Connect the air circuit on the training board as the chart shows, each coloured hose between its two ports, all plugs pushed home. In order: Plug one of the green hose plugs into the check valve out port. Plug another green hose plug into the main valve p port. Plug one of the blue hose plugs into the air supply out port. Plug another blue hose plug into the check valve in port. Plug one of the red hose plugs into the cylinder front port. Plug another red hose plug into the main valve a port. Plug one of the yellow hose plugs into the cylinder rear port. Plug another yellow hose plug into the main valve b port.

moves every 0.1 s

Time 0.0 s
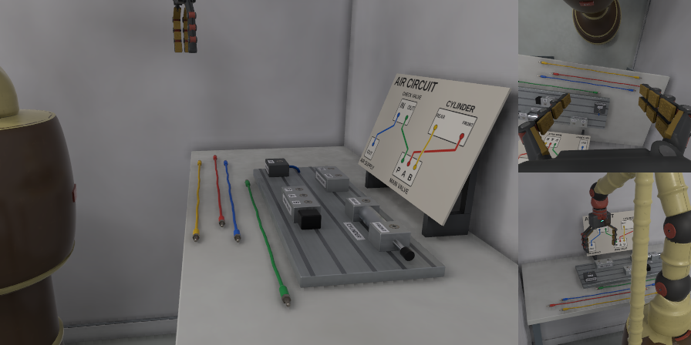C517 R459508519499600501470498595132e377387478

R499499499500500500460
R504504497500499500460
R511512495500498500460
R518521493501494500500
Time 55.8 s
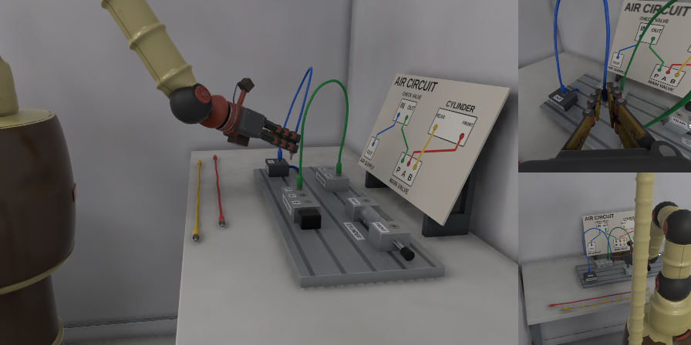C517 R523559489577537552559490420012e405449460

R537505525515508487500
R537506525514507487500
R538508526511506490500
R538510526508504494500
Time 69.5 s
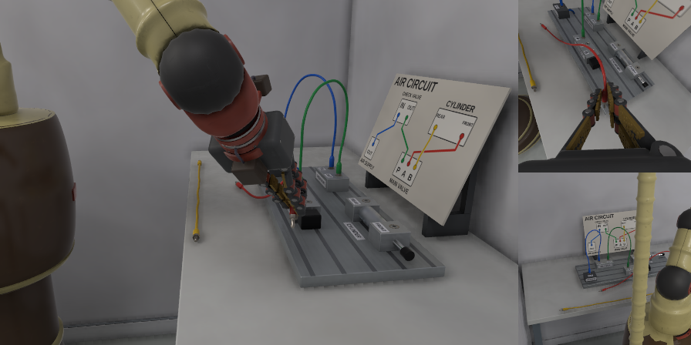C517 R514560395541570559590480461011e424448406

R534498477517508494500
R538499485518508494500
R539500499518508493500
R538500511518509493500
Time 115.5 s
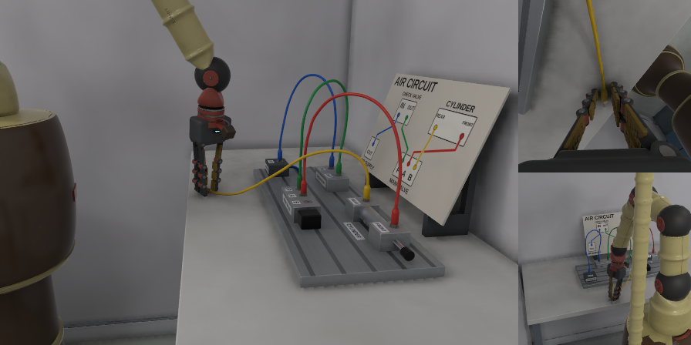C517 R470589499490599510422499438028e417434480

R500500499
R500500498
R500500498
hold
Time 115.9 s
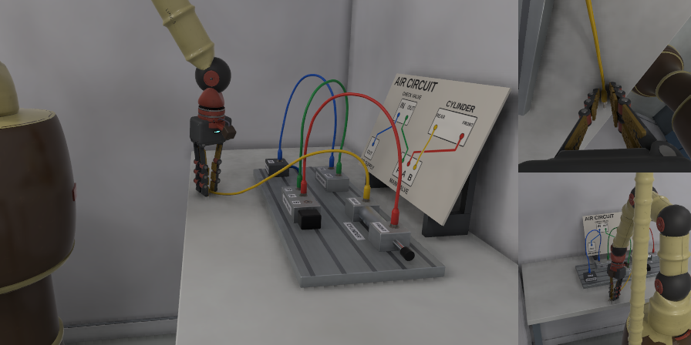C517 R470589499490599509422498438021e418434480

R500500499
hold
hold
hold
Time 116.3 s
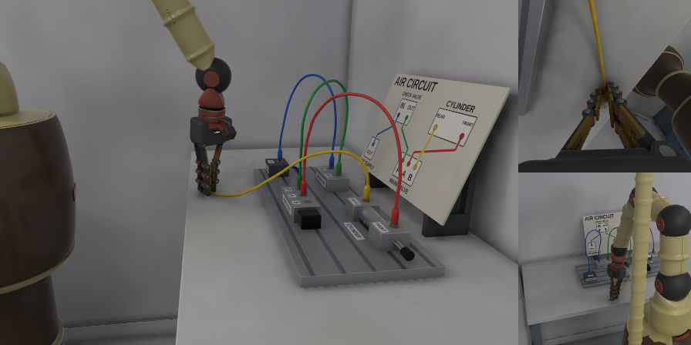C517 R470589499490599510422498438012e418434480

R499497499
R500487499
R501473498500500499500
R504459495499498497500
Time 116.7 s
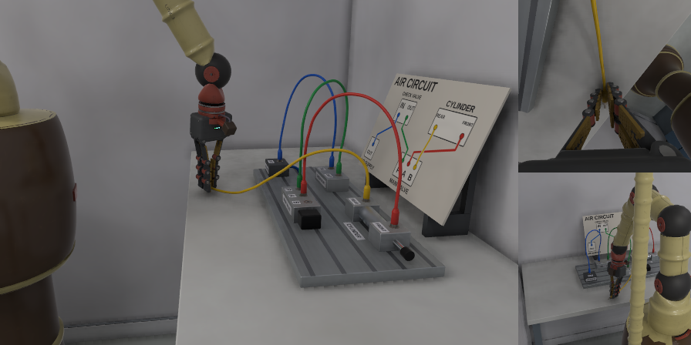C517 R471585498491599510422499438011e415431479

R505455493498496496500
R507463492497492492500
R506475493496488488500
R505484493495486486500
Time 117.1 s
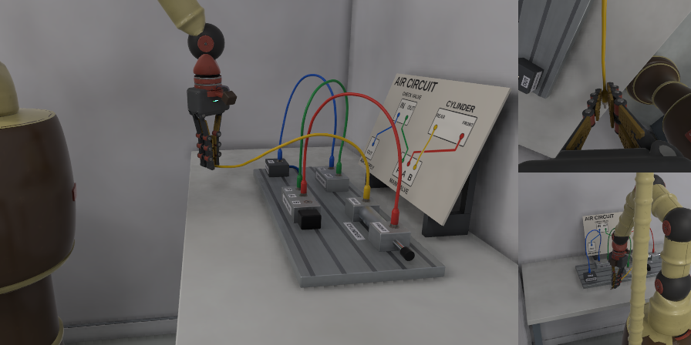C517 R473571496501600506429505430011e406421478

R506485492496487484500
R509484489497488484500
R512483485498488483500
R516483482498488483500
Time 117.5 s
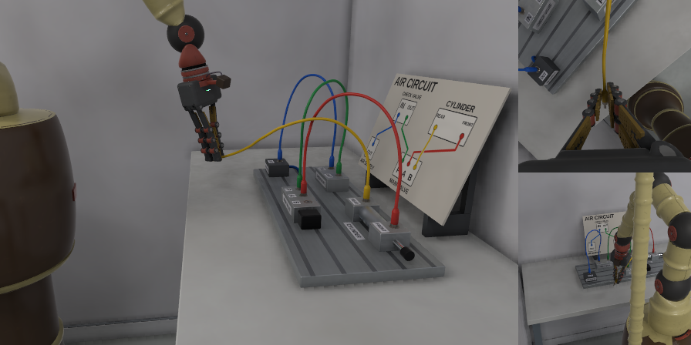C517 R476566492519598503443514419011e395417476

R518485479498489483500
R518489478497489483500
R519492478496490483500
R517495479495491484500
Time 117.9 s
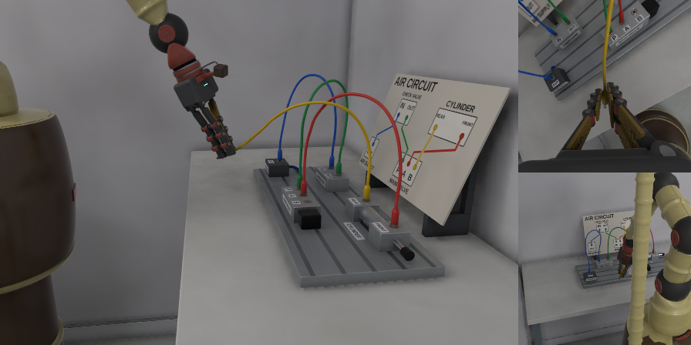C517 R484561484541591504461522411011e390416472

R516495478494492485500
R515496478494492485500
R515496476493492484500
R515495473492493483500
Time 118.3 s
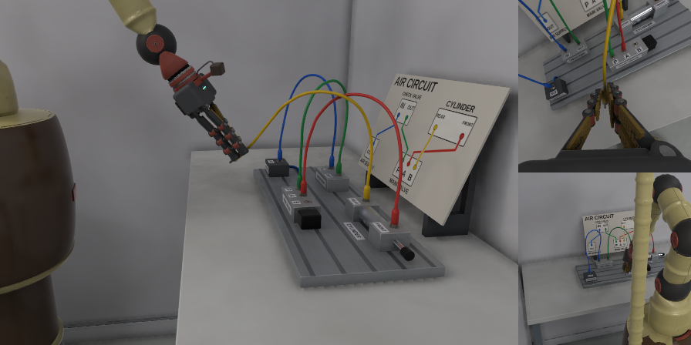C517 R491560475561579503478520405011e389419469

R515494470491494482500
R514495467492495481500
R513497465494495481500e513517486
R510499463495494481500e521519481
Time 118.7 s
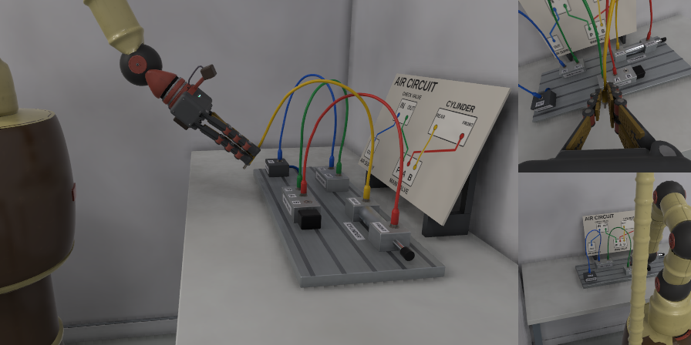C517 R497558463579562501491513401011e390425465

R509501460496493481500e525522475
R509502460497492480500e530526469
R511502460497491481500
R513501466497490482500
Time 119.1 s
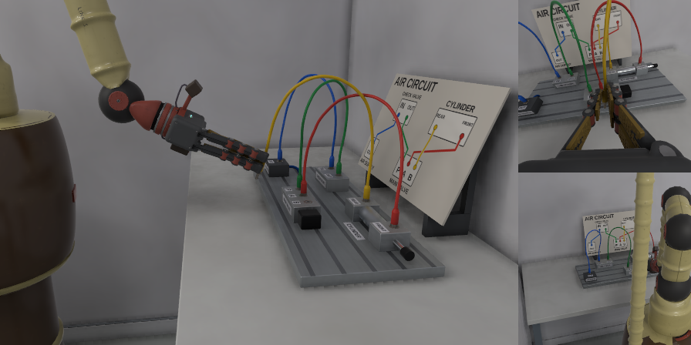C517 R501559447591540508505509400011e400434453

R515502475497488483500
R516503486497487484500
R520503493497486485500
R526505502497488488500e530533481
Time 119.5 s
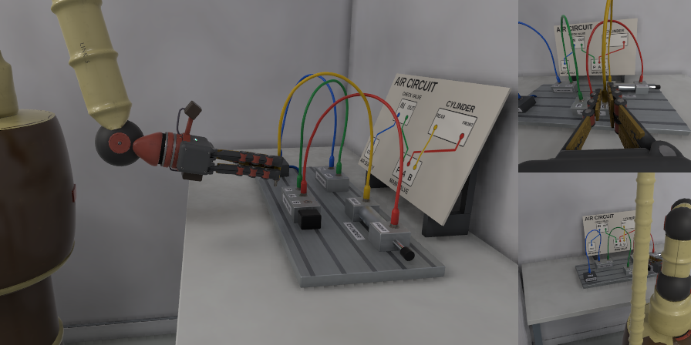C517 R509560440595519524524501403011e407449440

R535508510498492493500
R536512514499497497500
R528515512
R515513507
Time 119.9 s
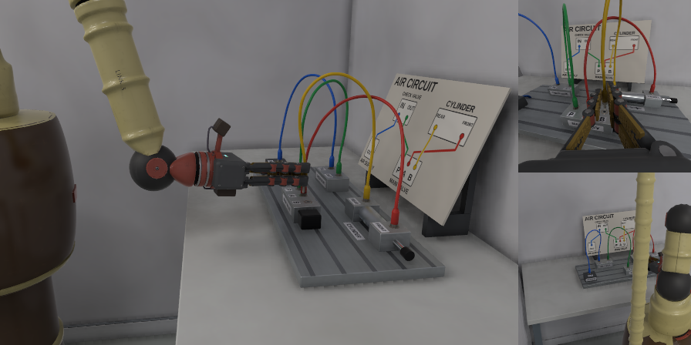C517 R523565444594513531531497405011e418460439

R506506503
hold
R499498500500500500500
hold
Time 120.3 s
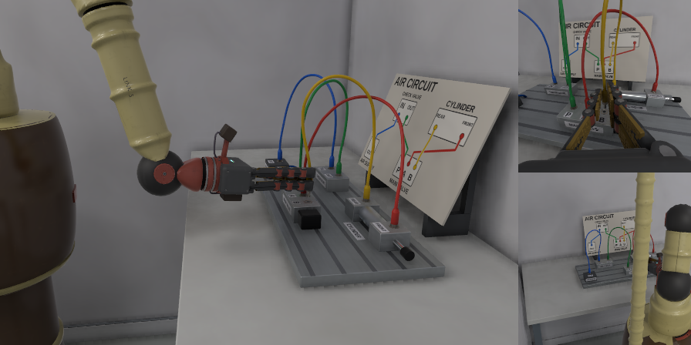C517 R524567444594513530531497405011e419462439

hold
hold
hold
R498497501
R498497502
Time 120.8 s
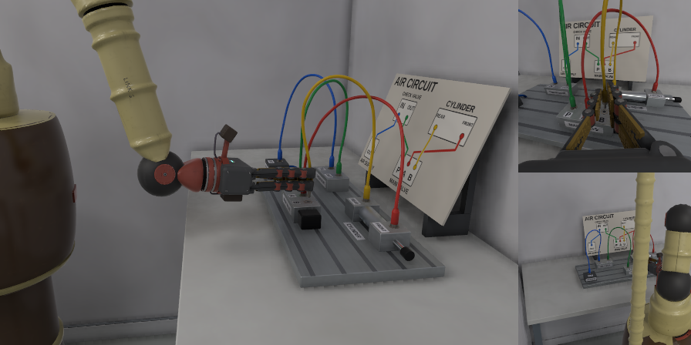C517 R524567444594513530531497405011e419462439

hold
hold
hold
R498502500
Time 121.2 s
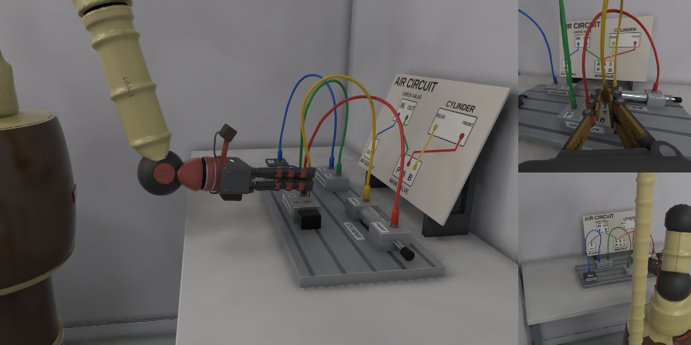C517 R524567445594513530531497405011e419462439

R498505501
R498507501
R498505501
R498504501
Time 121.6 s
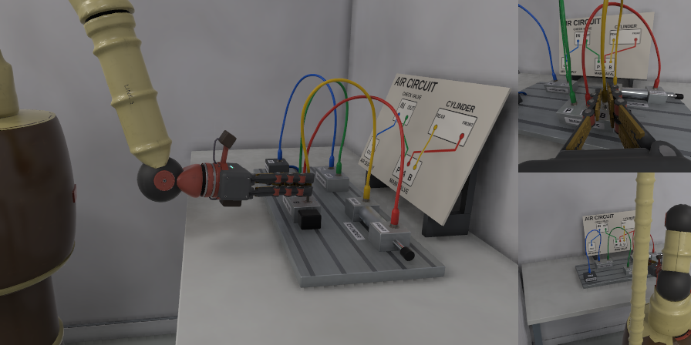C517 R524570445594513530531497405011e420464439

R498504501
R498506501
R497507502
R497505502
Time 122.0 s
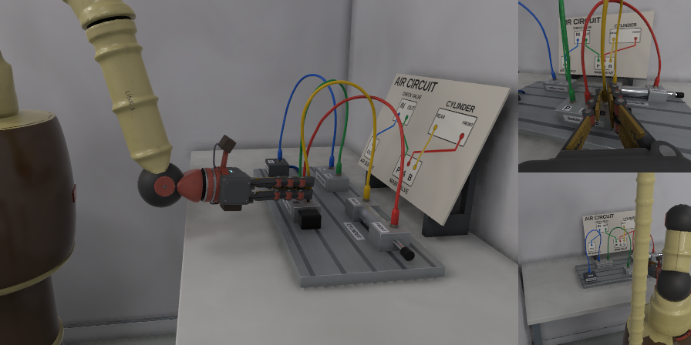C517 R524572445595512530531497405011e421466439

hold
hold
R497504501
R498506501
R498508501
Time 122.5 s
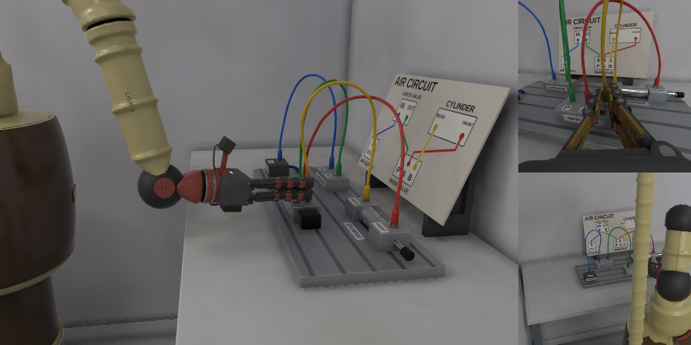C517 R524572445595512530531497405011e421467439

R498511501
R498513502
R498511502
R498511501
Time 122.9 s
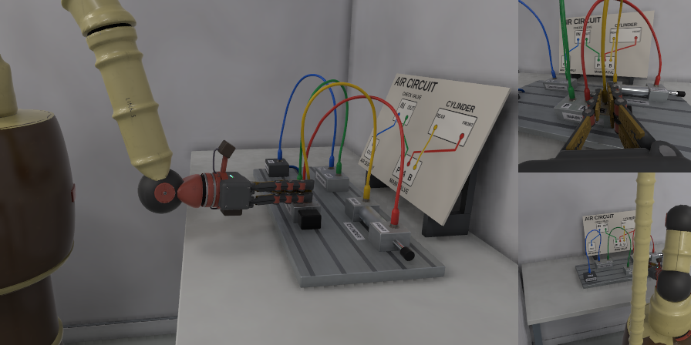C517 R524574445595511531531497405011e422470438

hold
R497511501
hold
R497507501
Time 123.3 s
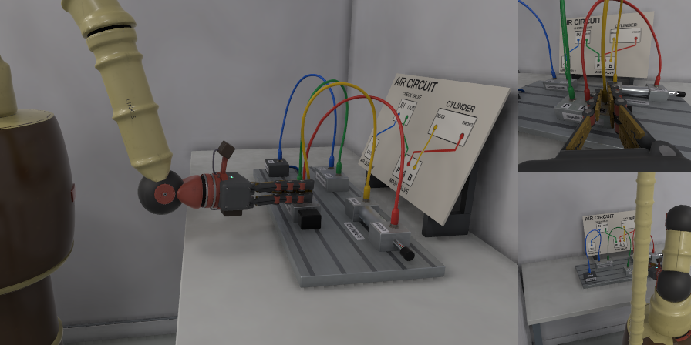C517 R524574445595510531531497405011e422470438

R498504501
R498502502
R498501501
R498500501
